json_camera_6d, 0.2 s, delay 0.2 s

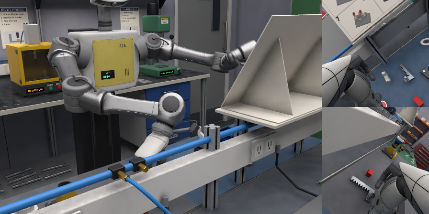R -24 224 906, 2 96 27, -67 21 -71, 15, tips 16 28 122, 17 73 124, 7 47 80, -11 43 72. L 433 -18 1337, 2 96 27, -59 -21 78, 19, tips 16 -26 122, 17 -76 123, 7 -47 80, -11 -43 71. Camera 501, -2 -96 -27
{"right": {"position": [-0.024, 0.224, 0.906], "rotation": [0.741, 0.168, -0.650, -0.671, 0.215, -0.710], "gripper": 0.015, "thumb": [0.016, 0.028, 0.122], "index": [0.017, 0.073, 0.124], "middle": [0.007, 0.047, 0.080], "ring": [-0.011, 0.043, 0.072]}, "left": {"position": [0.433, -0.018, 1.337], "rotation": [-0.805, 0.174, -0.566, -0.592, -0.212, 0.777], "gripper": 0.019, "thumb": [0.016, -0.026, 0.122], "index": [0.017, -0.076, 0.123], "middle": [0.007, -0.047, 0.080], "ring": [-0.011, -0.043, 0.071]}}

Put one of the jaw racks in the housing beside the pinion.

{"right": {"position": [-0.024, 0.236, 0.910], "rotation": [0.742, 0.166, -0.649, -0.670, 0.214, -0.711], "gripper": 0.015, "thumb": [0.016, 0.028, 0.122], "index": [0.017, 0.072, 0.124], "middle": [0.007, 0.047, 0.081], "ring": [-0.011, 0.044, 0.072]}, "left": {"position": [0.433, -0.018, 1.337], "rotation": [-0.806, 0.175, -0.566, -0.592, -0.212, 0.777], "gripper": 0.019, "thumb": [0.016, -0.026, 0.122], "index": [0.017, -0.076, 0.123], "middle": [0.007, -0.047, 0.080], "ring": [-0.011, -0.043, 0.071]}}
